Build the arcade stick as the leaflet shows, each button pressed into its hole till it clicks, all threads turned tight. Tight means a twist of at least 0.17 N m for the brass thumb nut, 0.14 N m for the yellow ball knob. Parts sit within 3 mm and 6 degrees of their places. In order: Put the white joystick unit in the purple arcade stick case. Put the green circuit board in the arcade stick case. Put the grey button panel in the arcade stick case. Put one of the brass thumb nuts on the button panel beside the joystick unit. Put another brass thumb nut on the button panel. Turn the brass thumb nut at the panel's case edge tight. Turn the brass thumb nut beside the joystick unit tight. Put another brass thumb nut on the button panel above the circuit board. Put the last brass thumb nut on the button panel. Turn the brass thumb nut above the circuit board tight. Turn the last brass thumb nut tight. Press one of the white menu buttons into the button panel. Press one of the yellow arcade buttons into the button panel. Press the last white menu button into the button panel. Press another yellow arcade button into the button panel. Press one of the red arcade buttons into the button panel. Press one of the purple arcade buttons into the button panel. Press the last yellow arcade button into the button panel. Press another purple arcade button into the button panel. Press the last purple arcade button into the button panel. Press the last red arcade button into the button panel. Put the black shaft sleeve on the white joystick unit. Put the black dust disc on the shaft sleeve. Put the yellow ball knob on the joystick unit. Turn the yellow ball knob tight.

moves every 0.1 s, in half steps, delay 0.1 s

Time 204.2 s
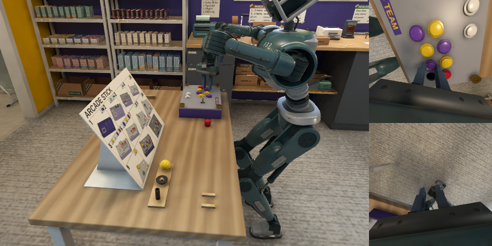C529 R554613660500600500584500554025e623572687 L528624573499600499414500550023e530549501

L500510500
L500512500
L500514500
hold
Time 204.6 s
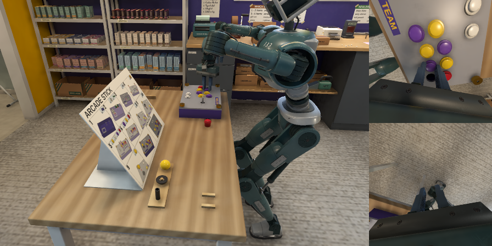C529 R554613660500600500584500554025e623572687 L528625573499600500414499550023e530549501

hold
L500506500498500499510
L500502500498500499506
L500500500
hold
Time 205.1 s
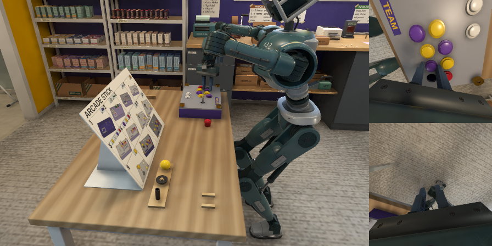C529 R554613660500600500584500554025e623572687 L529625573500600499414500550029e530549501

hold
hold
hold
L500486500
L500472500
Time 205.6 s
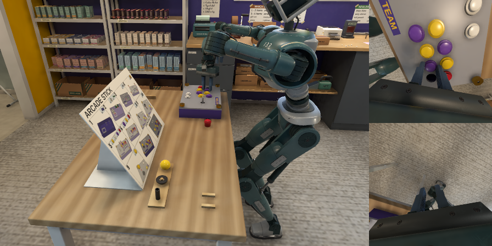C529 R554613660500600500584500554025e622572687 L528625573500600499414500550029e530549501

L500456500
L500450500
L500454500
L500466500
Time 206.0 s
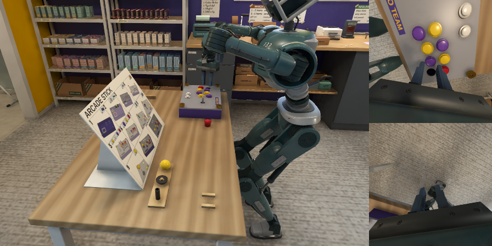C529 R554613660500600500584500554025e622572687 L529615573500600499414500550029e531544500

L500482500
L500494500
hold
hold
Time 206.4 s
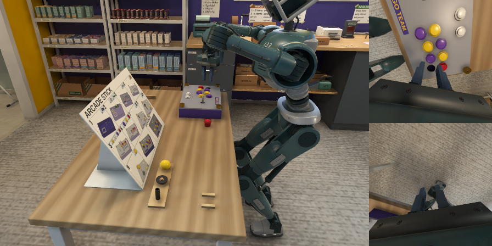C529 R554613660500600500584500554025e622572687 L528612573500600499414500550029e531543499

hold
B500503500
B500509500
B500516500
B500522500
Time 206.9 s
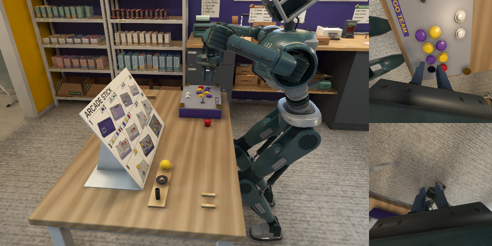C529 R554613657500600499584500554025e622572683 L528612570500600499414500550029e531543496

B500527499
B500530499
B500533500
B501535500
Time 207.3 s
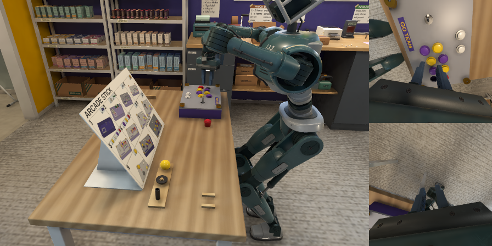C529 R553613644500600499584500553025e621572670 L527612558500600499414500550029e530543484

B501535499
B500534499
B500531500
B500528500
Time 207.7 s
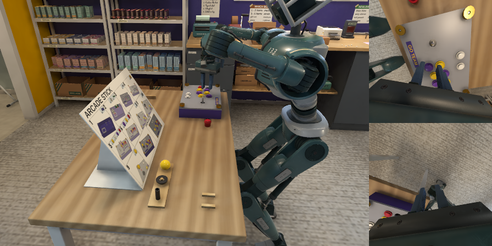C529 R551613630500600500585500553025e620572656 L526612543500600499414500551029e528543469

B500523500
B500518500
B500512500
hold
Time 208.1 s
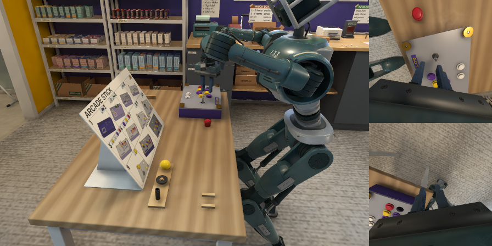C529 R550613621500600500585500553025e619572648 L525612535500600499414500551029e528543461

hold
hold
hold
hold
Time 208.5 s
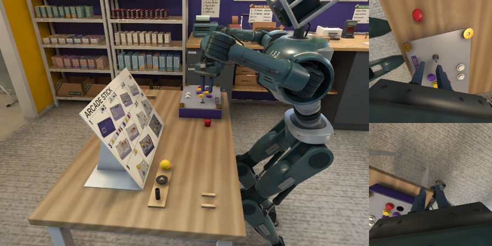C529 R550613621500600500585500553025e619572648 L525612535500600499414500551029e528543461

hold
hold
R498498486500490500500 L493502479
R492498468500478500514 L486504456
R486498440500470500500 L479506430
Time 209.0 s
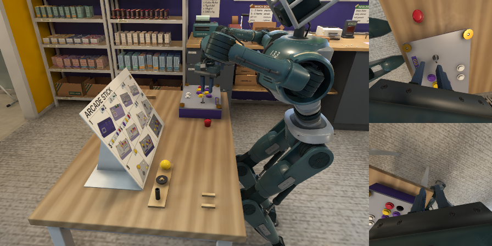C529 R550613619500600500582500558025e617571648 L524612532500600499414500551029e527544456

R482500417500466500500 L472506412
R480500403500462500500 L467506400
R478500399500458500500 L468508396
R476500397500454500500 L468510396e525506407
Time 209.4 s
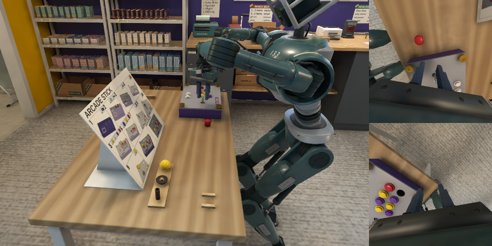C529 R547612604500600500567500574039e607567648 L519613515500600499414500551029e528545442

R476500397498454499500e400464478 L466508397
R478500399497454500500e402458466 L466506397
R478500399499454502500e399464456 L468508396
R478500399499454502500e400472449 L468508396
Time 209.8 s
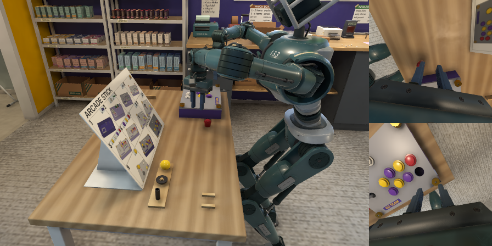C529 R541612580500600500534500594039e580557640 L511615490500600499414500551029e537548418

R476500397498454499500 L468508396
R478500399498454499500 L466508397
R478500399499454502500 L465508396
R478500399499454502500 L468508396
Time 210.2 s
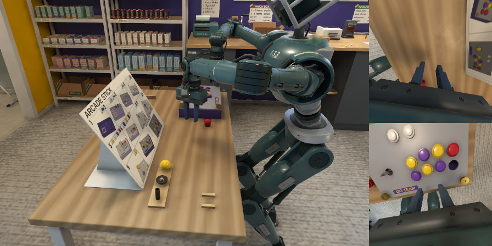C529 R537612560501600500504499600039e563554630 L504616470500600500414500551029e544551407

R476500397499454502500e427488415 L468508396
R478500399498458499500e437488412 L468508396
R478502399498460499500 L465508396
R478506399499460502500 L465508396e530510475
